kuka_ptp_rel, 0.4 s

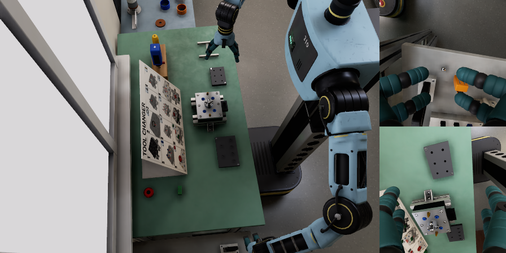R joints 10 75 -43 136 59 -73 -113, 301 -233 1031, 3 13 -99, -98 20 0, 112, tips 19 -66 131, 19 66 131, -19 66 131, -19 -66 131. L joints 0 73 -51 68 -89 38 85, 263 565 843, 0 -1 -100, -17 99 0, 30, tips 19 23 109, 19 -23 109, -19 -23 109, -19 23 109. Torso joints 915. Base. Camera 482 577 2106, -1 -41 -91, -100 8 -2

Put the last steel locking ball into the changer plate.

R: PTP_REL {A1 -0.02, A2 0.04, A3 0.00, A4 0.07, A5 -0.03, A6 0.01, A7 0.05}
L: PTP_REL {A1 0.19, A2 -0.95, A3 0.05, A4 -1.24, A5 0.00, A6 -0.01, A7 -0.76}
L: GRIP(30.3)
L: SET_thumb({thumb_x 0.0, thumb_y 1.4, thumb_z 0.1})
L: SET_middle({middle_x 0.0, middle_y -0.2, middle_z 1.2})
